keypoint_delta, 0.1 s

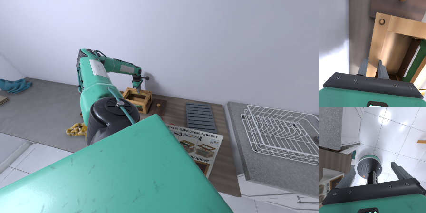R 495 460 -158, 0 100 0, 21 0 -98, 110. L -192 641 772, -1 100 0, -25 0 -97, 28. Base. Head 58 48. Camera 751, 0 74 67, 100 0 0

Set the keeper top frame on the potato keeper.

R500499502500501499500500499 L500514499507500527493500473 B500500500 E499500
